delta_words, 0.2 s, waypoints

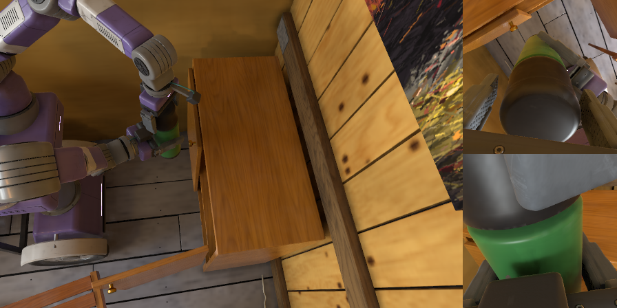R -68 847 451, 81 17 57, 58 -1 -82, 77. L -86 744 440, 1 100 0, -49 0 -87, 94. Camera 1772, 12 91 41, 99 -13 0

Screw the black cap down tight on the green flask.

R up 2 near 1 tipaway 0 close 9 L left 1
